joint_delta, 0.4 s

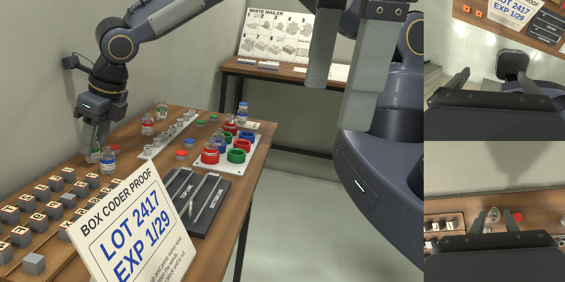R joints -17 70 -10 58 -24 45 40, 669 -83 37, 25 -7 -97, -23 -97 1, 42. L joints -19 -6 -19 113 -23 74 7, 329 293 282, 0 0 -100, 0 -100 0, 110. Torso joints 531. Camera 425 597 353, 0 -92 -38, -100 -4 9

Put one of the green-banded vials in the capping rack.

R499501500499500502500494
